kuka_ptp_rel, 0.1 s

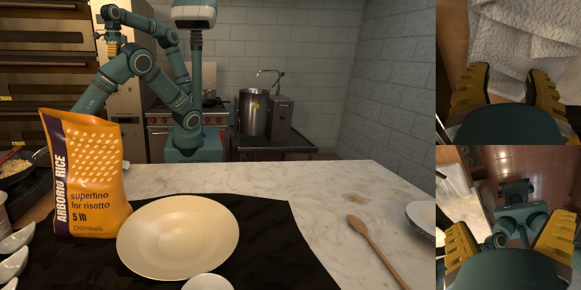R joints -44 19 6 77 -15 99 49, 390 48 448, 0 0 -100, 0 -100 0, 87. L joints 34 26 -3 103 -22 41 -111, 444 489 35, 0 0 -100, -100 0 0, 52. Torso joints 128. Camera 5 1302 490, -8 -93 -36, -100 8 2

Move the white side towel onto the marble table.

R: PTP_REL {A1 0.01, A2 0.06, A3 -0.01, A4 -0.06, A5 0.00, A6 0.01, A7 -0.01}
L: PTP_REL {A1 0.09, A2 0.52, A3 -0.05, A4 -0.11, A5 -0.08, A6 -0.41, A7 0.06}
L: GRIP(50.6)
